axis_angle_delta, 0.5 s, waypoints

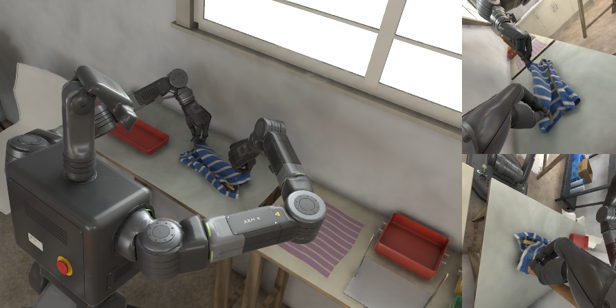R 571 -110 862, 55 11 -83, -65 68 -34, 0, tips 31 49 119, 23 58 126, 5 39 118, -11 44 56, -22 41 51. L 614 126 830, 0 -7 -100, 10 99 -7, 0, tips 13 -46 124, 25 -52 126, 7 -56 128, -10 -43 56, -22 -42 51. Base. Camera -319 -608 1757, 65 41 -64, 58 -81 7

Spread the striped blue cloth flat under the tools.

right position: 0.2 0.7 -0.3; rotation: -1.00 0.02 0.00 4.7; thumb: -1.0 2.5 -1.5; index: -0.4 -2.4 -1.2; middle: -0.1 -0.5 -0.4; ring: 0.0 0.0 0.0; little: 0.1 0.0 0.0
left position: 0.0 -0.2 -0.5; thumb: 0.7 -3.7 -2.3; index: -0.8 2.3 -1.2; middle: -0.4 2.6 -1.6; ring: 0.0 0.0 0.0; little: 0.0 0.0 0.0
base: 0.0 0.0 0.0
